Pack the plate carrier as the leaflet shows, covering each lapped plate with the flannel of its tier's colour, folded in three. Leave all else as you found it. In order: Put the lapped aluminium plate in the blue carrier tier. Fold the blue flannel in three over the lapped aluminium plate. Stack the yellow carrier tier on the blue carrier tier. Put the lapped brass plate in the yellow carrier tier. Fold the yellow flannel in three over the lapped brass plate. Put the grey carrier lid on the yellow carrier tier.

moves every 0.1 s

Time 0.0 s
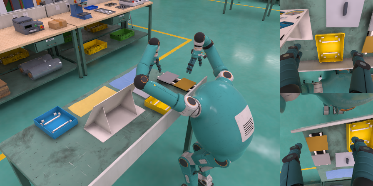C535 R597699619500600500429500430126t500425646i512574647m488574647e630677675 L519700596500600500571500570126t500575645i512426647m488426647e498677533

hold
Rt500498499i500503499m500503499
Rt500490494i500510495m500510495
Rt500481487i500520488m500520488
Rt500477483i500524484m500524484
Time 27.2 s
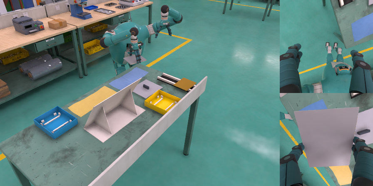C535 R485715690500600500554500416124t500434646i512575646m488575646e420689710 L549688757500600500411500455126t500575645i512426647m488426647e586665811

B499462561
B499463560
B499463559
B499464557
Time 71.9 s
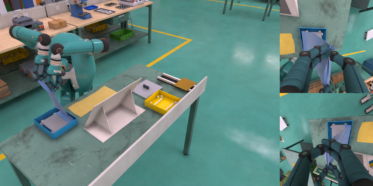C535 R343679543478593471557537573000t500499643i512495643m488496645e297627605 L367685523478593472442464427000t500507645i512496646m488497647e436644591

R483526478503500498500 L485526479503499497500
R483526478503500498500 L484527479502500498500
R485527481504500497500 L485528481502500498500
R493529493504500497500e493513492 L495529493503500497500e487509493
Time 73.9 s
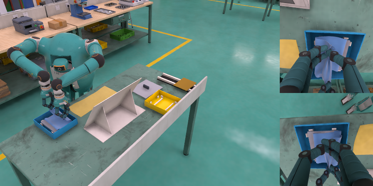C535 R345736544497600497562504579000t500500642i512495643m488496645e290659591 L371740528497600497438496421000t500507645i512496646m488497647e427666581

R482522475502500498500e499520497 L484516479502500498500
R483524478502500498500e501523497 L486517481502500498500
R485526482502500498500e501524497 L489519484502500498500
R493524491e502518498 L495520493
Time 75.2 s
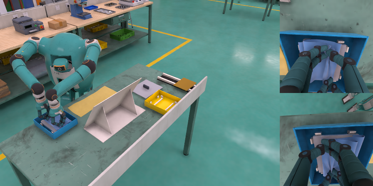C535 R339750536499600500561501579000t500500642i512495642m488496645e290671589 L366750521500600500438499421000t500507645i512496646m488497646e413675578

R504462506495500503500 L503465505495500503500
R506455507495500504500e500465505 L504457506495500504500
R507451509495500504500e503463507 L505453507495500504500
R506451510495500504500e503464508 L505454507496500504500
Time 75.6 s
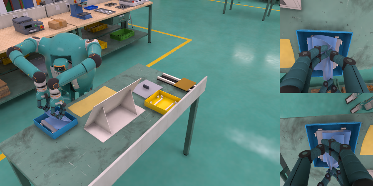C535 R341731539494599492561510579000t500500642i512495642m488496645e289657591 L368733524494600492439490422000t500507645i512496646m488497647e423665580

R506451509495500504500e503467509 L504454506496500504500
R506452509496500504500e505469510 L504455506495500504500
R506451510495500505500 L503454506495500504500
R506450510495500505500 L502453507495500505500
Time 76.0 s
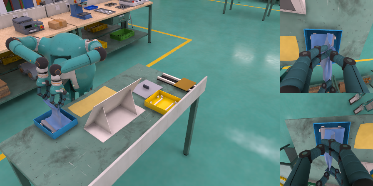C535 R343710543488598484560520577000t500500642i512495642m488496645e290643596 L369714526489598484439481423000t500507645i512496646m488497647e431655585

R507451509495500504500 L502455507495500505500e514478513
R507451508495500504500 L503455506495500504500
R506451508495500504500e512473516 L504455505495500504500
R506450508495500504500 L505455506495500504500
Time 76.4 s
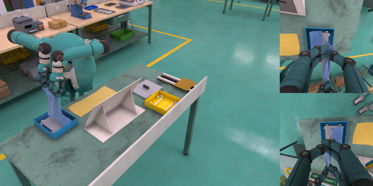C535 R346689547482596477559529576000t500500642i512495642m488496645e294631602 L370694529482596477441471425000t500507645i512496646m488497647e437646590

R506449507495500505500 L505454507495500504500
R506452508495500505500 L504454507495500504500
R505458508495500504500 L504459505496500504500
R504463507496500503500e512484515 L503464504496500503500
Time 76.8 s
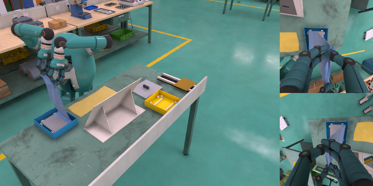C535 R348668550476592469556539573000t500500642i512494642m488496645e300623608 L372675531476592470443462427000t500507645i512496646m488497647e441640595

R503473504497500502500 L503474503497500502500
R502482503498500502500 L502484502498500502500
R501491501 L501492500
hold
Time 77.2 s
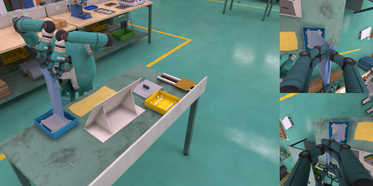C535 R349660551474591467555542572000t500500642i512494642m488496645e303620611 L373667532474591467444458428000t500507645i512496646m488497647e442638597

L500500500
L500500500
hold
hold
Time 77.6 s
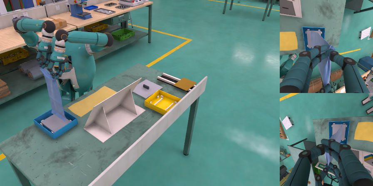C535 R349660551474591467555542572000t500500642i512494642m488496645e303620611 L373667532474591467444458429000t500507645i512496646m488497647e442638597

hold
hold
hold
hold
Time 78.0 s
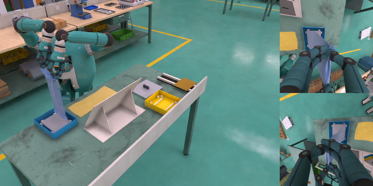C535 R349660551474591467555542572000t500500642i512494642m488496645e303620611 L373667532474591467444458429000t500507645i512496646m488497647e442638597

hold
hold
hold
hold
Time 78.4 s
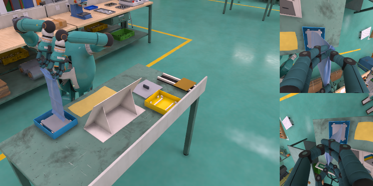C535 R349660551474591467555542572000t500500642i512494642m488496645e303620611 L373667532474591467444458429000t500507645i512496646m488497647e442638597

hold
hold
hold
hold
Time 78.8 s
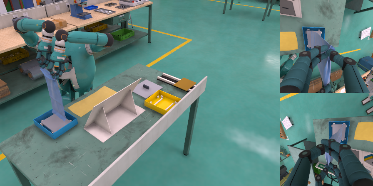C535 R349660551474591467555542572000t500500642i512494642m488496645e303620611 L373667532474591467444458429000t500507645i512496646m488497647e442638597

hold
hold
hold
hold
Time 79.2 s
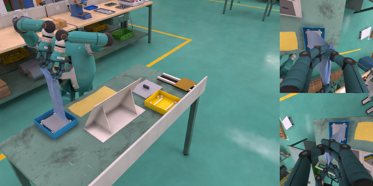C535 R349660551474591467555542572000t500500642i512494642m488496645e303620611 L373667532474591467444458429000t500507645i512496646m488497647e442638597

hold
hold
hold
hold
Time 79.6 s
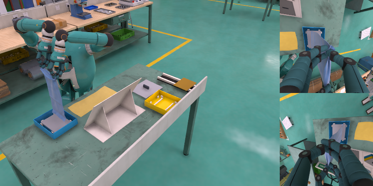C535 R349660551474591467555542572000t500500642i512494642m488496645e303620611 L373667532474591467444458429000t500507645i512496646m488497647e442638597

hold
hold
R503501504 L504501504
R506501508 L508501509
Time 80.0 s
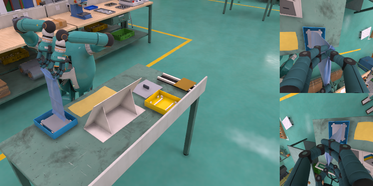C535 R350660552474591467555542572000t500500642i512494642m488496645e303620612 L374667533474591467444458429000t500507645i512496646m488497647e443638597

R508501510 L510501511
R508500510 L510501511
R507500510 L509502510e511498510
R507500510 L509501510
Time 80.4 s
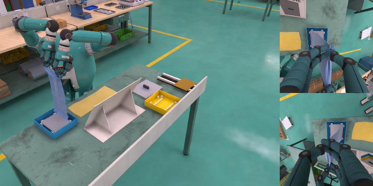C535 R353660556474590466555543572000t500500642i512494642m488496645e304619613 L378667538474591467444458429000t500507645i512496646m488497647e448638601

R508500509 L509500511
R508502509 L510503510
R509501509 L509501510
R508501509 L508501510
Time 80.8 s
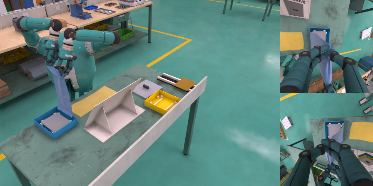C535 R357661560474591466555542572000t500500642i512494642m488496645e306618614 L382668542474591467444458429000t500507645i512496646m488497647e452638605

R504505506 L505505506
R501509503 L501510502
R499512500 L500513500
R499512499 L500513499
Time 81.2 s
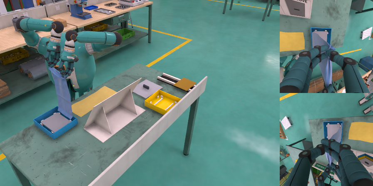C535 R358665561474591466555542572000t500500642i512494642m488496645e306619613 L382672544474591467444458428000t500507645i512496646m488497647e455639606

R500511500 L500512499
R501510500 L501510500
L501507500
R500502500 L500503500
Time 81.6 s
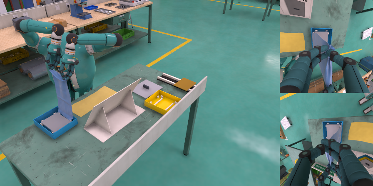C535 R358668561474591467555542572000t500500642i512494642m488496645e305620612 L383676543474591467444458429000t500507645i512496646m488497647e456641606

hold
hold
hold
hold
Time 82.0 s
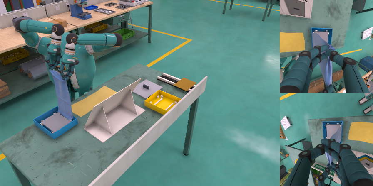C535 R358668561474591466555542572000t500500642i512494642m488496645e305620612 L382676543474591467444458429000t500507645i512496646m488497647e456641606

hold
hold
hold
hold
R495501494e498498501 L494499494
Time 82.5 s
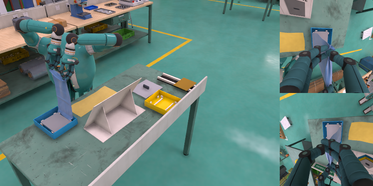C535 R358668561474591467555542572000t500500642i512494642m488496645e305620612 L382676543474591467444458428000t500507645i512496646m488497647e456641606

R490502488 L489498488
R487502485 L485499484
R486501485 L485498484
R486502485 L486499484
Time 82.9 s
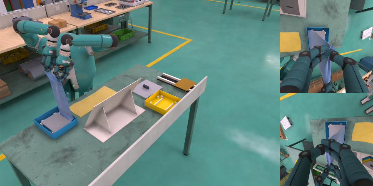C535 R352669555474591467555542572000t500500642i512494642m488496645e302620611 L376675537474591467444458428000t500507645i512496646m488497647e450641601

R486503485 L487500484
R487504485 L487502483500500499500
R487504484501500499500 L487503482e481498489
R487503484 L488504483
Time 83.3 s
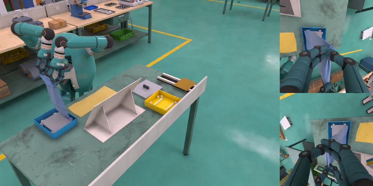C535 R346670548475591468556541572000t500500642i512494642m488496645e299623608 L371676529475591468444459428000t500507645i512496646m488497647e442640595

R488501486 L489503486
R493501492 L493502492
L498501497
hold
